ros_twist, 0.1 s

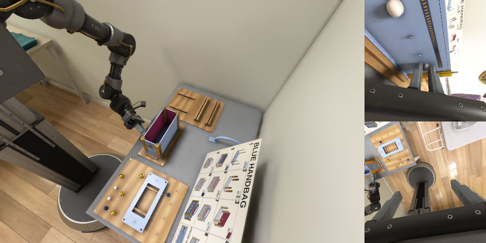R 336 -154 516, 0 0 -100, 0 -100 0, 110. L 345 300 76, 94 -26 -21, 6 -49 87, 14. Camera 676 56 735, -29 50 -82, 85 53 2

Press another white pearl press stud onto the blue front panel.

right_twist: {linear: {x: 0.000, y: 0.000, z: 0.000}, angular: {x: 0.00, y: 0.00, z: 0.00}}
right_gripper: {position: 0.110}
left_twist: {linear: {x: 0.000, y: 0.000, z: 0.000}, angular: {x: 0.00, y: 0.00, z: 0.00}}
left_gripper: {position: 0.000}
